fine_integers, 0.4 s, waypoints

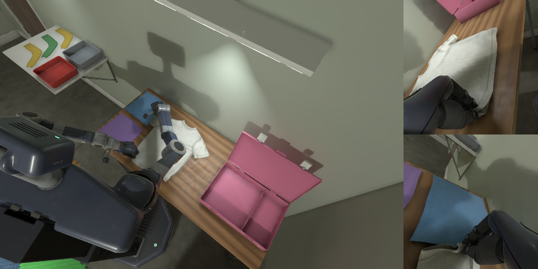R 663 43 47, 6 7 -100, 69 72 9, 0, tips 14 42 125, 22 52 126, 4 51 126, -13 47 121, -27 49 109. L 341 63 22, 1 -3 -100, -39 92 -3, 0, tips 14 -42 125, 21 -53 126, 2 -54 127, -13 -47 122, -28 -49 110. Base. Camera -10 -418 1161, 48 10 -87, 29 -95 6
66265,4329,4737,11643,28796,1317,0,1436,4164,12473,2173,5174,12611,445,5071,12552,-1256,4734,12148,-2721,4854,10936,34102,6299,2195,-6270,30746,-464,0,1381,-4175,12506,2120,-5305,12619,210,-5382,12668,-1267,-4725,12151,-2798,-4864,10962,0,0,0

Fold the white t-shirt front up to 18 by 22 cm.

66271,4336,4751,11640,28792,1323,0,1934,7817,10479,1882,2964,11583,454,4067,12029,-1255,4816,12146,-2708,4929,10919,34082,6315,2218,-6269,30749,-464,2722,1531,-2415,12451,2126,-7129,12610,406,-6887,12521,-1268,-6598,12166,-2809,-6971,10956,0,1,0
